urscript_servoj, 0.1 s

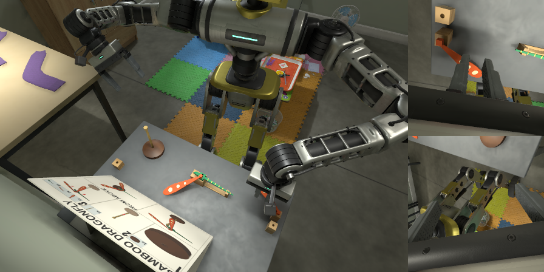R joints 131 113 -113 123 -62 98 -172, 258 -348 1016, 5 56 -82, 24 -81 -54, 109. L joints 88 42 -99 101 87 -80 49, 448 174 891, 0 -1 -100, -17 -99 1, 20. Torso joints 404. Base. Camera 726 102 1526, -54 -21 -82, -34 94 -1
servoj([2.2920, 1.9753, -1.9759, 2.1474, -1.0757, 1.7110, -3.0033]) # right
rq_move(2) # right
servoj([1.5395, 0.7413, -1.7196, 1.7594, 1.5175, -1.3978, 0.8524]) # left
rq_move(209) # left
set_torso([0.404])
set_base([0.000, 0.000, 0.0000])

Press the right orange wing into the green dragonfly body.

servoj([1.5350, 0.8202, -1.7139, 1.7530, 1.5177, -1.4021, 0.7676]) # left
